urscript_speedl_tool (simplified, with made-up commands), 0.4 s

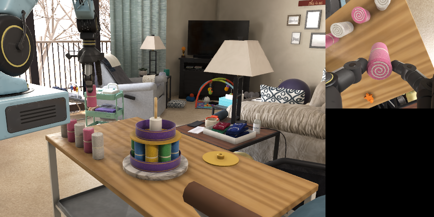R -325 235 1343, 1 100 -1, -10 1 100, 38, tips 0 -32 176, 30 106 172, 0 29 178, -30 108 170. Camera 473, 0 24 97, 100 -1 0

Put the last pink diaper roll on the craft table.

speedl(in_tool([0.083, 0.123, 0.082, 0.00, 0.00, 0.00]), a=5)
rq_move(216)
set_thumb([0.000, 0.000, 0.000])
set_index([0.000, 0.000, 0.000])
set_middle([0.000, 0.000, 0.000])
set_ring([0.000, 0.000, 0.000])
